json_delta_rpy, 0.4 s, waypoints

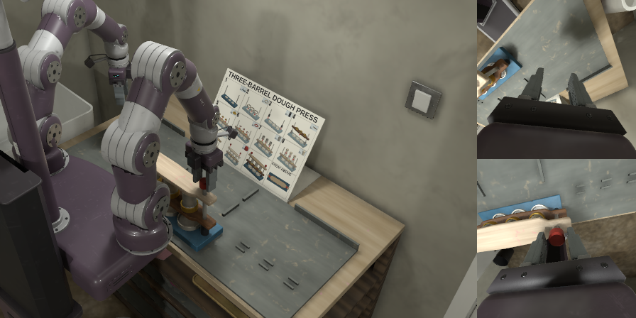R 321 -144 244, 0 0 -100, -9 -100 0, 42. L 456 330 241, -1 0 -100, 79 62 -1, 50. Base. Camera -467 -836 1226, 61 45 -65, 62 -78 4

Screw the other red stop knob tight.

{"right": {"position": {"x": -0.2, "y": 0.2, "z": 0.3}, "rotation": {"roll": 0.5, "pitch": 0.0, "yaw": 0.3}, "grip": 0.26}, "left": {"position": {"x": -0.2, "y": -0.1, "z": 0.1}}}
